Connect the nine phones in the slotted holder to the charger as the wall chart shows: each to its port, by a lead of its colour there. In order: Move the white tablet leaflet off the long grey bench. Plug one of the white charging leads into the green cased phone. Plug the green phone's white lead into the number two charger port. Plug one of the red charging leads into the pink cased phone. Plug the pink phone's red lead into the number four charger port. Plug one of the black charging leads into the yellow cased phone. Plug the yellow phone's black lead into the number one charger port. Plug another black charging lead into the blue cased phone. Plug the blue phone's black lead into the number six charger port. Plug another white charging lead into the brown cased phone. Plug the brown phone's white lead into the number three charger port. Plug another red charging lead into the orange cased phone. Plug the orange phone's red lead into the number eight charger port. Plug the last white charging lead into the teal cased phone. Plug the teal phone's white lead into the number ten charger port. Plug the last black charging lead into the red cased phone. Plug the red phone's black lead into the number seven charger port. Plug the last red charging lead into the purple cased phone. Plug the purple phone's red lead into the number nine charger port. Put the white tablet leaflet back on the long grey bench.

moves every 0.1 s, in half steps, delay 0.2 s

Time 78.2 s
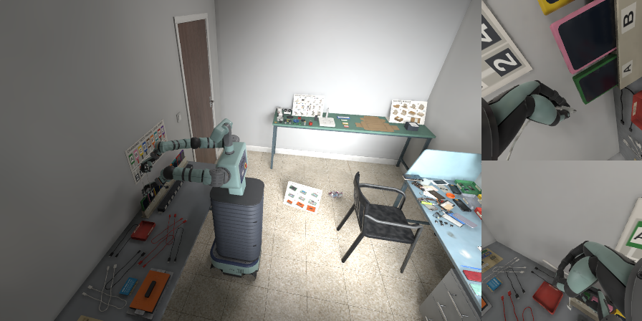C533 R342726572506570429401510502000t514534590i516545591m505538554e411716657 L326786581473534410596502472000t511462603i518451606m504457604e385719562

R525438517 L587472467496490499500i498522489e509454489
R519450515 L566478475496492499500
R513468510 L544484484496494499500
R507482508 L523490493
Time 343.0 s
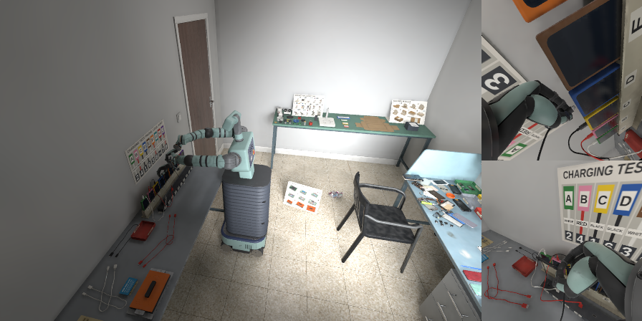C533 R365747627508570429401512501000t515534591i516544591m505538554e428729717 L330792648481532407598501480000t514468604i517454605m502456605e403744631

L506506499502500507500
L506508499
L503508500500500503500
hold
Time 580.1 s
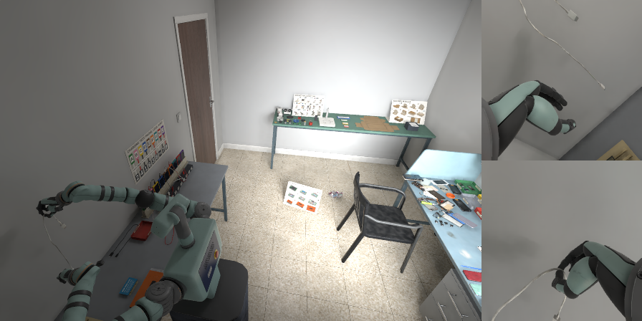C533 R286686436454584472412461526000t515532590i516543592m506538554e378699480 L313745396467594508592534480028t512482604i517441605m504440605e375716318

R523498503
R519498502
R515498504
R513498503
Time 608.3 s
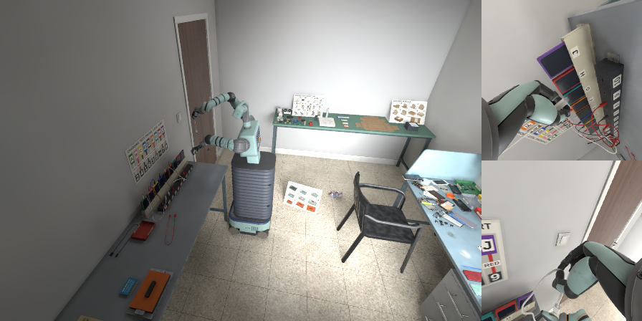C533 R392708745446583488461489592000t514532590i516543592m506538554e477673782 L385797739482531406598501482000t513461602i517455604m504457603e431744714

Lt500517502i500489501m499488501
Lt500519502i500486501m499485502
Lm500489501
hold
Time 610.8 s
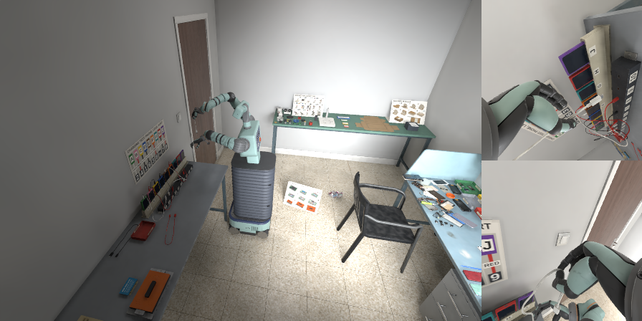C533 R392708745446583488461489592000t514532590i516543592m506538554e477673782 L387783746482531406598501482028t513481604i517440606m503440606e434736718

R496498505500482500500
R494498508500474500500
R493496509500470500500
R494496508499470502500
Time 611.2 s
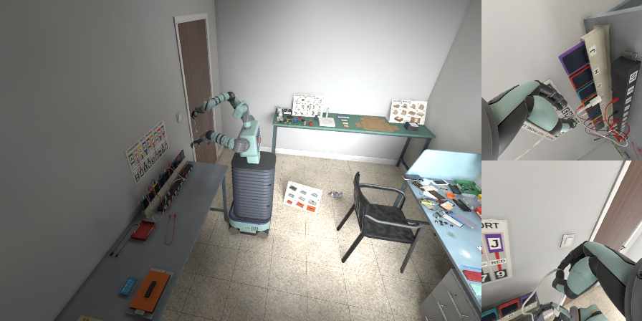C533 R391708746449584480449489585000t514532590i516543592m506538554e476673790 L387783746482531406598501482028t513481604i517440606m503440606e434736718

R494498508498470499500
R495496506498472499500
R496496505499480502500
R498496503500486500500
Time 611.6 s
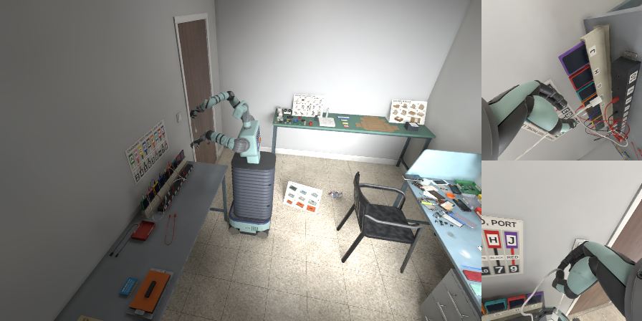C533 R389708748455584469431489572000t514532590i516543592m506538554e474676801 L387783746482531406598501482028t513481604i517440606m503440606e434736718

hold
hold
R502498497499500502500
hold
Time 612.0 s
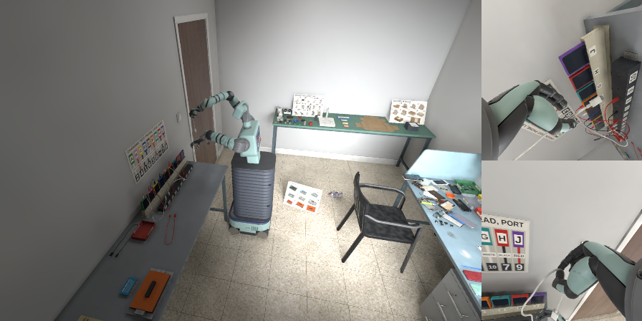C533 R388708748457584466427489567000t514532590i516543592m506538554e474677804 L387783746482531406598501482028t513481604i517440606m503440606e434736718

hold
hold
hold
L504510495499496514500
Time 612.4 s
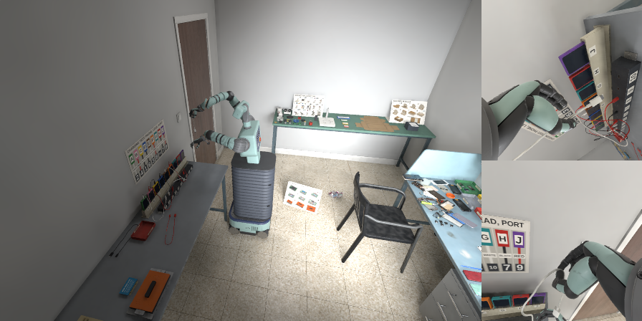C533 R388708748456583466427489567000t514532590i516543592m506538554e474677804 L387783746482531406598501482028t513481604i517440606m503440606e434736718

L503522492499492530500
L502530491500488541500e520556526
L502536491500486548500e527582527
L502538488497486552500e539598525
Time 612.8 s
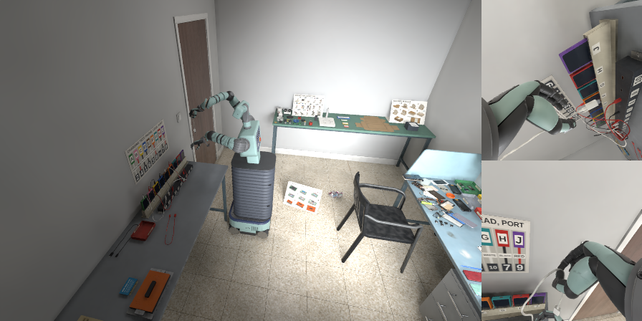C533 R388708748456583466427489567000t514532590i516543592m506538554e474677804 L387788745483527405597520488028t513481604i517440606m503440606e437742722

L503530490498490544500e544594522
L506516492499496524500
hold
hold
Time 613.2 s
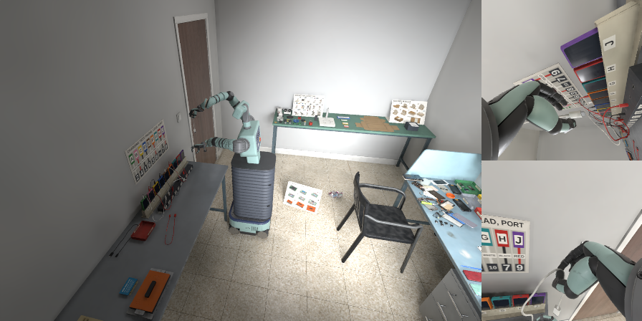C533 R388708748456583466427489567000t514532590i516543592m506538554e474677804 L387795744483521404588548495028t513481604i517440606m503440606e445759727

L504496495500500500500
hold
hold
hold
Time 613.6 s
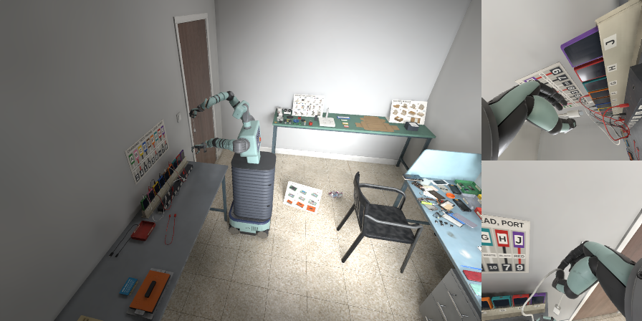C533 R388708748456583466427489567000t514532590i516543592m506538554e474677804 L387795744483521404587548495028t513481604i517440606m503440606e445760727

hold
hold
L505494494
hold
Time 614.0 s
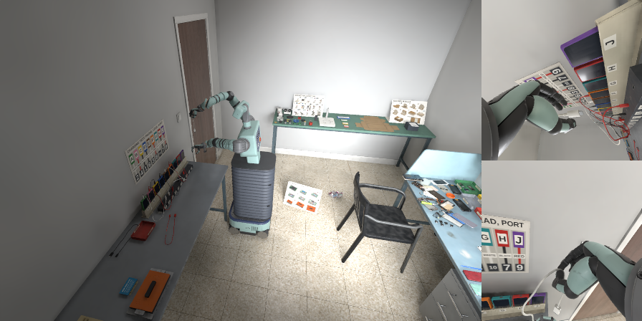C533 R388708748456583466427489567000t514532590i516543592m506538554e474677804 L387795744483521404587548495028t513481604i517440606m503440606e445760727

hold
hold
R505496497500502500500 L505496497501500496500
R505496497500506500500 L506496499500502490500
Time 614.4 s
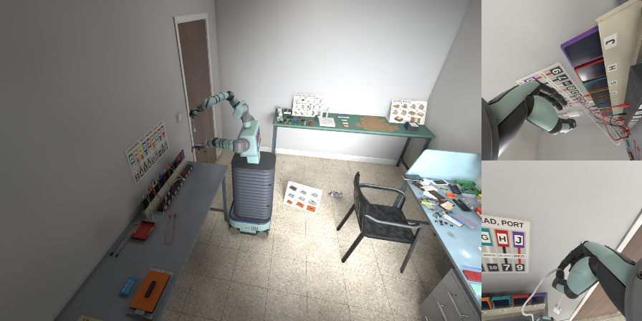C533 R388708748456583466427489567000t514532590i516543592m506538554e474677804 L387795743483521404587548495028t513481604i517440606m503440606e445759727

R505498497502512501500 L506494499502504484500e480486484
R507498495503514500500 L506494499502506478500
R506496492501516498500 L504494501501506473500
R508498493500518500500 L506496502502504471500
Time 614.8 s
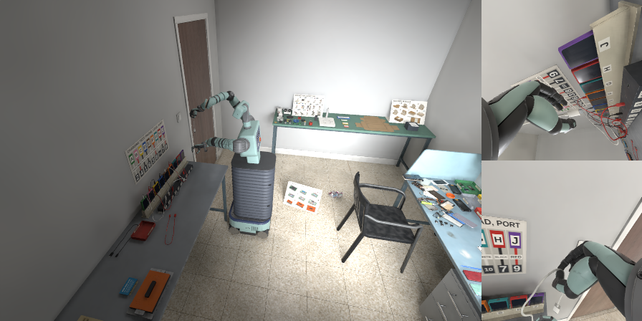C533 R389708748454583469431489572000t514532590i516543592m506538554e474676802 L387795744483523404592540493028t513481604i517440606m503440606e443757725

R508498493500518500500 L504496501501504473500
R507496495500518500500 L505494504501506473500
R507498495500518500500 L506494502502506471500
R509498495502518501500 L504496501501506473500
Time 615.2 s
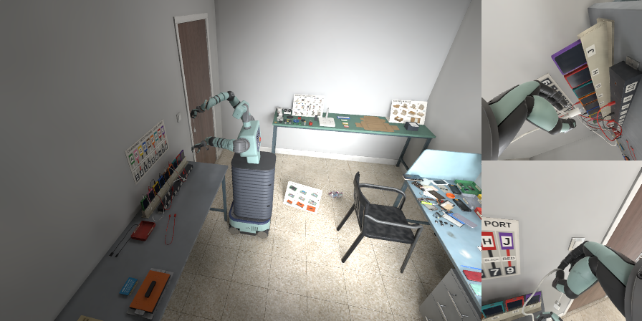C533 R390708748450583476443490581000t514532590i516543592m506538554e475674794 L388795746484528405598516489028t513481604i517440606m503440606e437753720

R509496495502520501500 L503498500501504480500
R509496495500524500500 L504498498502502488500
R511496493500526500500 L505500497e497494498
R508498493502524501500 L504498495e499492502
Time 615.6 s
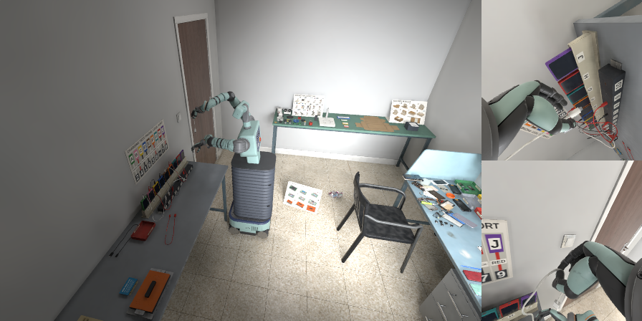C533 R391708747447583484456489589000t514532590i516543592m506538554e476673787 L388795746486531406599501486028t513481604i517440606m503440606e435752718

R507498495502518501500 L502498494e500494503
R505496497500512500500 L502498497500500500500e503494502
L504498498
hold
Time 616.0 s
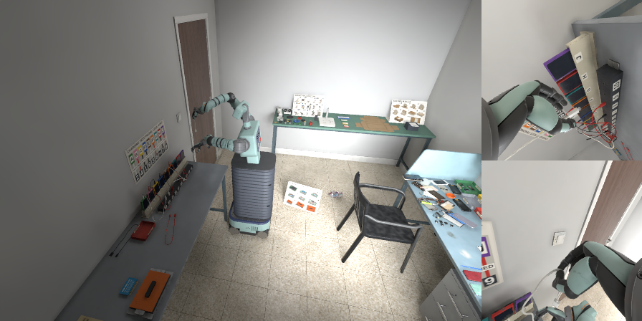C533 R392708746445583492470489595000t514532590i516543592m506538554e477673779 L388795745486531406599501485028t513481604i517440606m503440606e435750718

hold
hold
hold
hold
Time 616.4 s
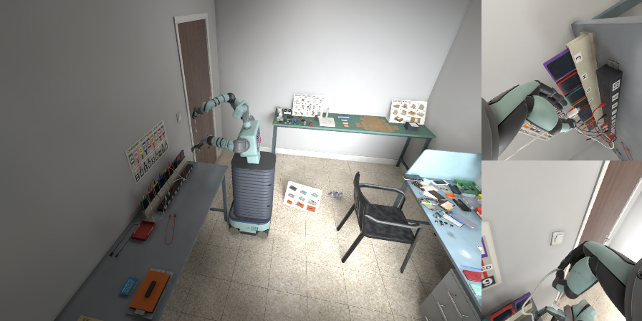C533 R392708746445583492470489595000t514532590i516543592m506538554e477673779 L388795746486531406599500485028t513481604i517440606m503440606e435750718

hold
L503496500
hold
hold
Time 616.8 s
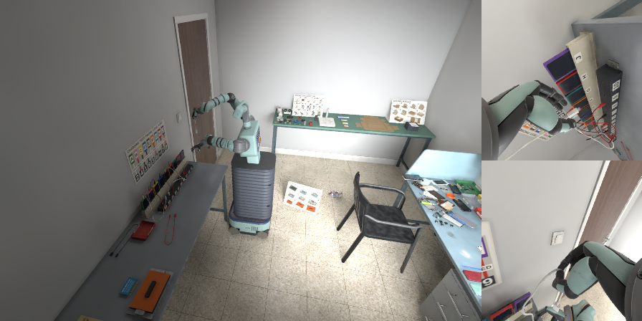C533 R392708746445583492470489595000t514532590i516543592m506538554e477673779 L388795746486531406599500485028t513481604i517440606m503440606e435750718

hold
L502502491500504500500t500498500i500502500m500501500
L500506484500508500500t501491499i500506499m500503499
L501506483t500497500i500502500m500501500
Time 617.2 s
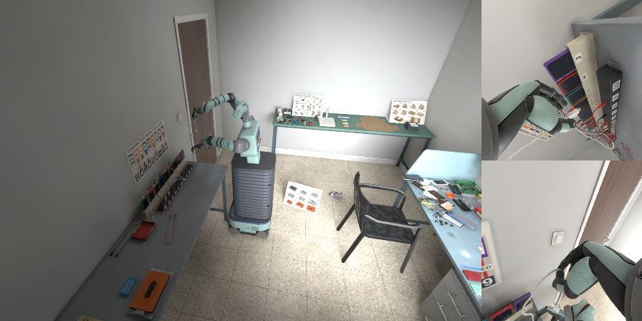C533 R392708746445583492470489595000t514532590i516543592m506538554e477673779 L388796745485531406599500484027t513481604i517441606m503440606e435750718

L501502486t500492498i500506499m500504499
L502500491t499502500i501500500m500502500
hold
hold
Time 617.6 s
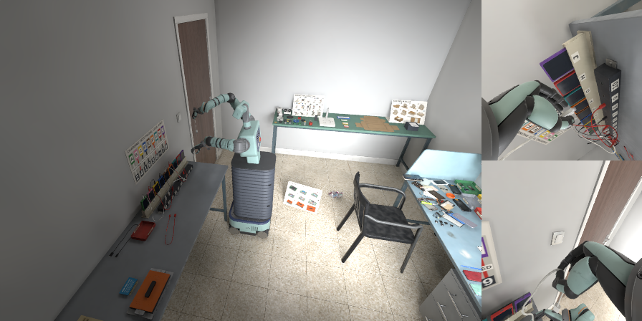C533 R392708746445583492470489595000t514532590i516543592m506538554e477673779 L387798742483531407598500482016t513474603i517446605m503444605e433749715

Lt500500501i500502500m500502500
Lt500497500i500504500m500505500
Lt500496500i500504500
Lt500495500i500504500m500505500
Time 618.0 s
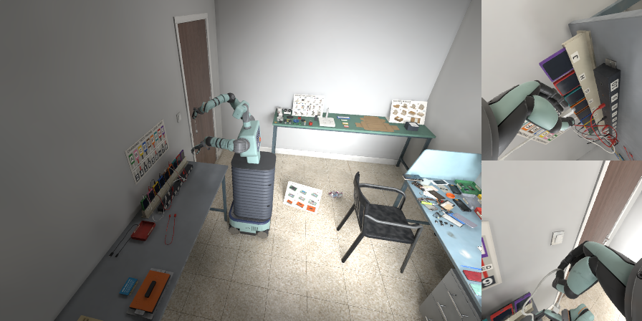C533 R392708746445583492470489595000t514532590i516543592m506538554e477673779 L387798743483531407598500482017t512476604i518446605m503446605e433749715

Li500504500m500505500
Lt500496500i500505500m500505500
Lt500496500i500505500m500505500
Lt500496500i500505500m500505500
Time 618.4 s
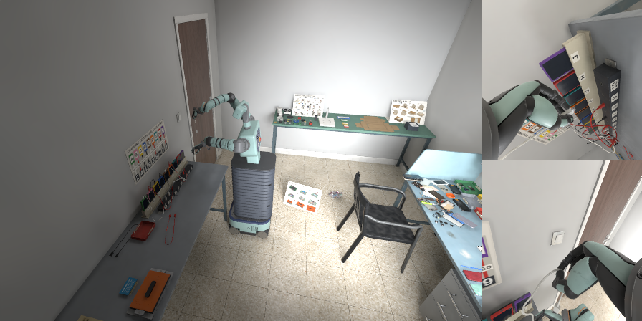C533 R392708746445583492470489595000t514532590i516543592m506538554e477673779 L387798743483531407598500482008t513472604i518451605m503451605e433749715

Lt500501500m500503500
Lt501493497i499504498m500502498
Lt502485494i499508496m500503497
Lt502479492i499510495m500505497
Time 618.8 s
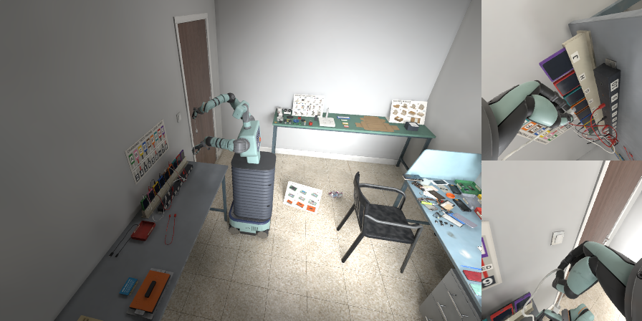C533 R392708746445583492470489595000t514532590i516543592m506538554e477673779 L387798743483531407598500482004t513472605i518454606m503455606e433749715

Lt502481493
Lt502483493
R502506491498494499500 L496490492m501506497
R499516479497486498500 L487480482i498511495
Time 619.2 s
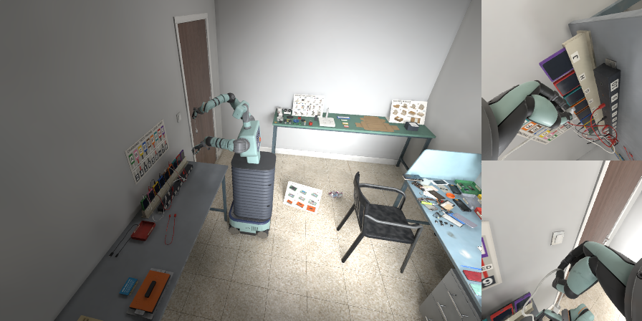C533 R392708746445583492470489595000t514532590i516543592m506538554e477673779 L387798743483531407598500482001t513468604i518454605m503454605e433749715

R493532464497474495500 L474468469
R490546448493460492500 L460458458
R487552439490452490500 L450454450
R485550435489450491500 L445454446
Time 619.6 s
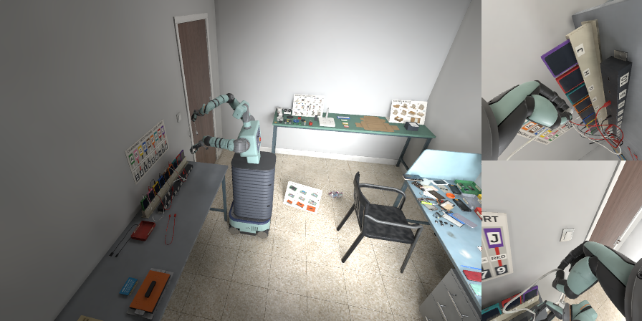C533 R390715738451585479452494587000t514532590i516543592m506538554e473676782 L381792736483531407598500482001t513468604i516454605m504454605e429745708

R486536438489448491500 L445466451
R488520442489446488500 L445478456500500503500
R488506444487446490500 L444488458
R487500446487448490500 L441492458t501484494i501512495
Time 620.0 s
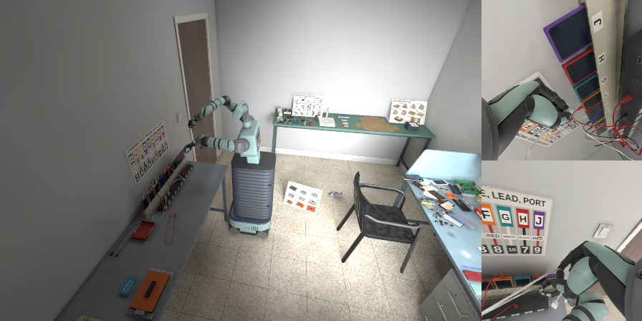C533 R387724723471586458422505562000t514532590i516543592m506538554e463685787 L367785726483531407598501482001t513468604i516454605m504454605e424742699

R487500446489448491500 L440496460
R485500445489448491500 L440496460
R487500449486450492500 L446496465
R488502454488452493500 L454498468
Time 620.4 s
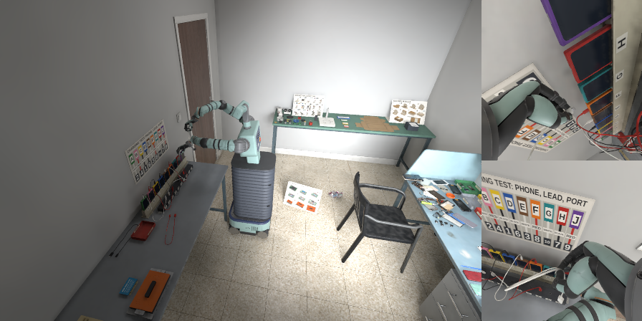C533 R385725711498584445405515527000t514532590i516543592m506538554e454696787 L353784717483531406598501483001t513468604i519455605m504454605e424743697

R492504465491464495500 L464506474500500503500
R497512475494478495500 L477516481
R501518486497490498500 L489524491
R504520495 L500530497
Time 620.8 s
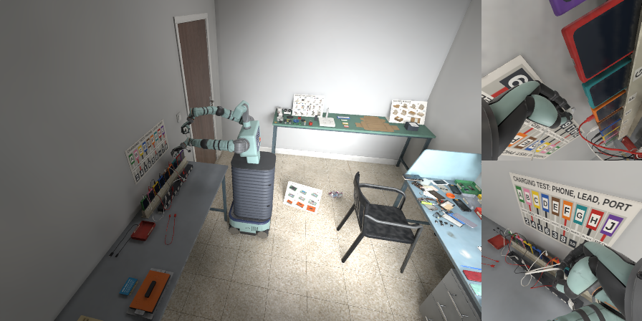C533 R383727703518580442402521499000t514532590i516543592m506538554e449706780 L344786711484531406599502483001t513469604i519455605m504454605e425747699

R504514501499500502500 L506522499500502500500
L506506502
hold
hold
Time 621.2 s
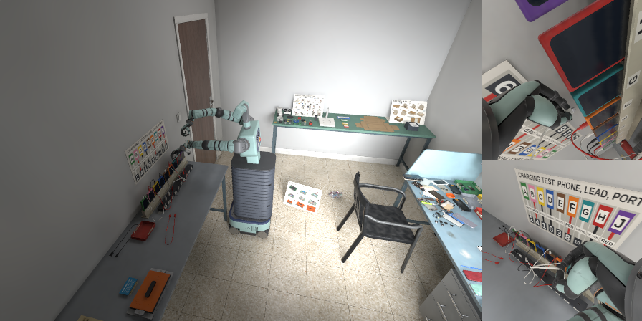C533 R383730702518579442402521498000t514532590i516543592m506538554e449708780 L343791711483531407598502482001t513469604i519455605m504454605e426751702

hold
hold
hold
R503496502
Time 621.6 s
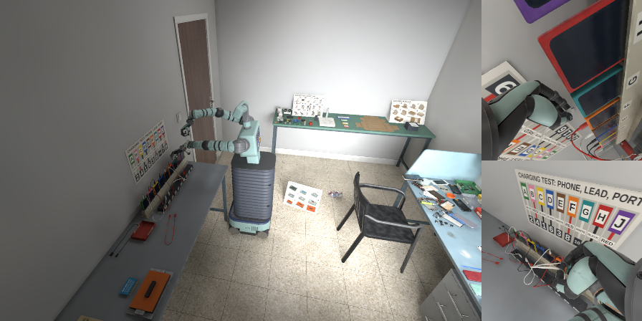C533 R383730702518579442402521498000t514532590i516543592m506538554e449708780 L343791711483531407598502482001t513469604i519455605m504454605e426751702

hold
hold
hold
L508500499496500505500t502480491i498513494m500508496
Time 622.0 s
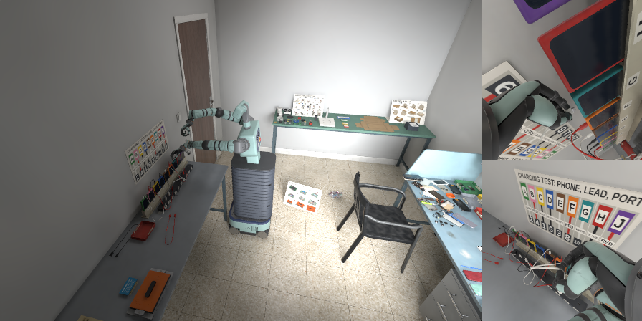C533 R382730702518579442402521498000t514532590i516543592m506538554e449708780 L343791711483531407598502482001t513469604i519455605m504454605e426751702

L510502500494500508500t503472485i497518490m500510494
L508502499495500506500t504471484i497519490m501511494
L506504499t504470484
L506504499500500503500i497519490m501512494
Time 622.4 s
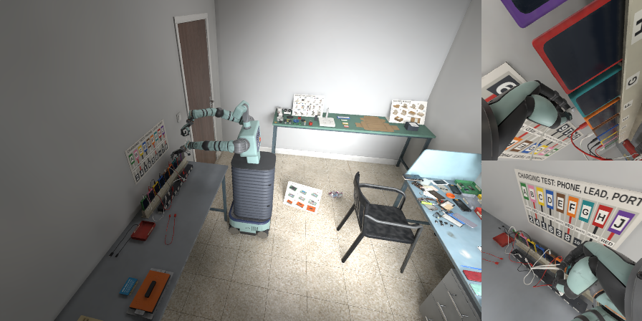C533 R382730702518579442402521498000t514532590i516543592m506538554e449708780 L344792711482528406598505482000t512468604i519455605m503454605e427753702

L507504498501500506500
R503498502 L507506498502500507500
L505508497502500507500
L505506497
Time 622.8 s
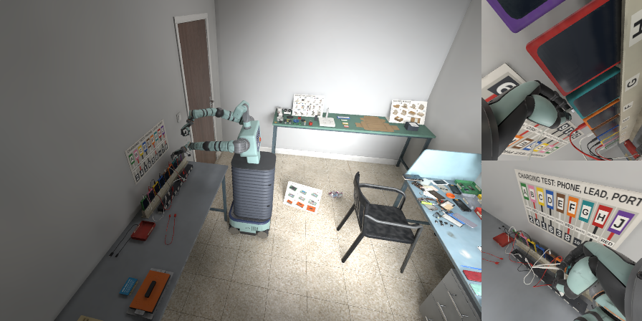C533 R383730702518579442402521498000t514532590i516543592m506538554e449708780 L344793711481527406598509482000t511468604i518455605m503454605e428755703

hold
hold
L505506497
L505510497
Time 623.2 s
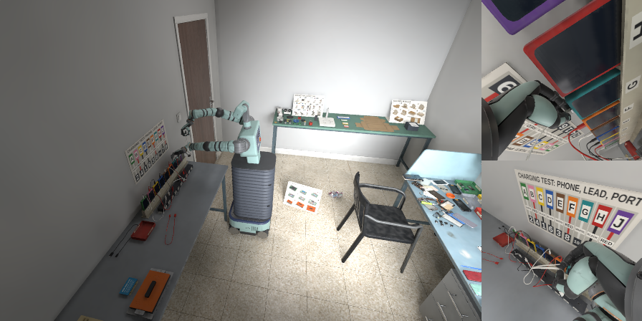C533 R383730702518579442402521498000t514532590i516543592m506538554e448708781 L344794711480527406598511482000t510468604i518455605m503454605e428755703

L505514497
L505516497t508471485m502514493
hold
hold
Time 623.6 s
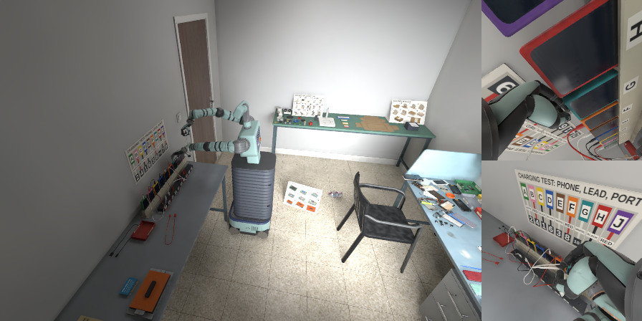C533 R383730702518579442402521498000t514532590i516543592m506538554e448708780 L344795711480527406598511482000t510468604i518455605m501454605e429757704

hold
L505502497t507474487i499517491m504512493
L506496499t503489496i499507497m502505498
Lt499500500i501500500m499500500
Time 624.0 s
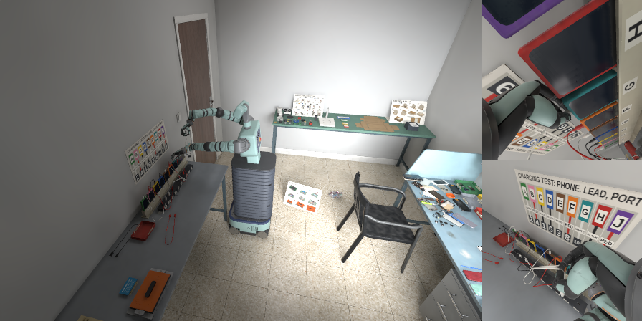C533 R383730702518579442402521498000t514532590i516543592m506538554e448709780 L344795711480527406598511482001t511468604i517455605m501454605e428756704

L507496501t499501500i501499500m498499500
L510488513t500501500i501498500m499498500
L514478527t500501500i500498500m499498500
L524468531501500498500t500504500i500496500m499495500
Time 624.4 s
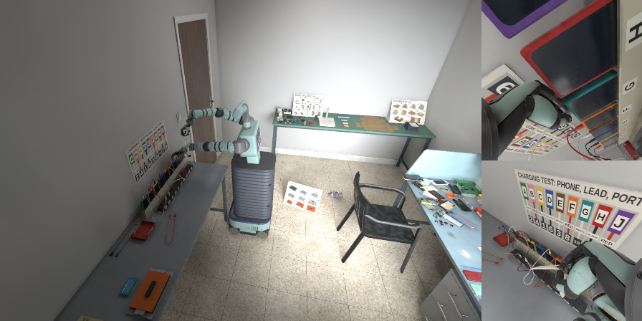C533 R382730702518579442402521498000t514532590i516543592m506538554e449708781 L344794713480528406598510482005t510470604i518453605m501452606e428756704

L537456527502502497500t501509500i500490500m500490499e481456482
L555440521503502492500t502510500i500489500m502489499e474432456
L570424518506502489500
L582410516507502488500m502497500
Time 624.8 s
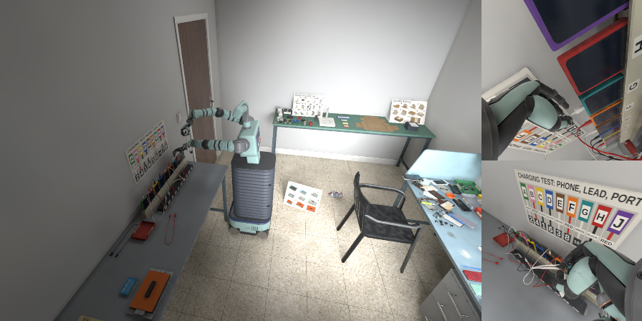C533 R382730702518579442402521498000t514532590i516543592m506538554e449708781 L352786719479530407598508481021t511477604i518444605m501443605e425746700

L587404516507502488500t501501500m502500500e491426460
L590404505506500492500e502408468
L593408492505498494500e519376479
Re500504497 L588416483505498497500e533370488
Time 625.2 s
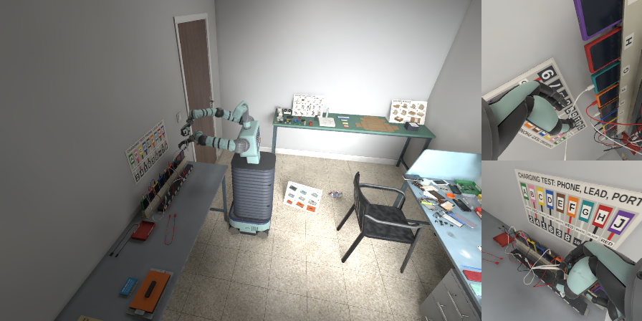C533 R383730702518579442402521498000t514532590i516543592m506538554e449708781 L370766722478537410597502477028t512481604i518441605m503441605e422727688

L579428478505496497500e537392486
L559446480e533422493
L540462488502496497500e528444500
L519480495e514474501
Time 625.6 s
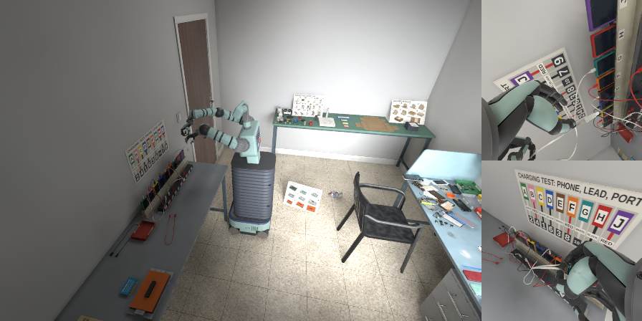C533 R383730702518579442402521498000t514532590i516543592m506538554e449708781 L386752718478540411597501477027t512481604i518440605m503441605e430702685

L507492498e503496502
L503498500500498500500e498506503
hold
L504496501
